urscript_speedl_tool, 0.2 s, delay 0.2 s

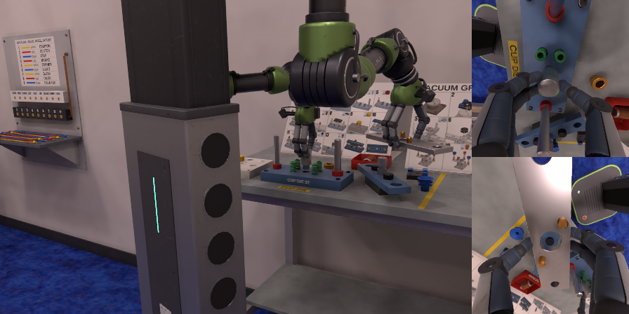R 416 224 1074, -1 100 0, -93 -1 -37, 51, tips 0 -34 145, 12 34 147, -12 34 147. L 201 292 1291, 0 100 0, 55 0 84, 22, tips 0 19 144, 12 -20 146, -12 -19 146. Base. Camera 387, -1 23 97, 100 5 0

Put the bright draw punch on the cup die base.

speedl(in_tool([0.000, 0.000, 0.000, 0.00, 0.00, 0.00]), a=5) # right
rq_move(182) # right
set_thumb([0.000, 0.000, 0.000]) # right
set_index([0.000, 0.000, 0.000]) # right
set_middle([0.000, 0.000, 0.000]) # right
speedl(in_tool([0.004, 0.000, 0.025, 0.00, 0.00, 0.00]), a=5) # left
rq_move(241) # left
set_thumb([0.000, 0.000, 0.000]) # left
set_index([0.000, 0.000, 0.000]) # left
set_middle([0.000, 0.000, 0.000]) # left
set_base([0.000, 0.000, 0.00])
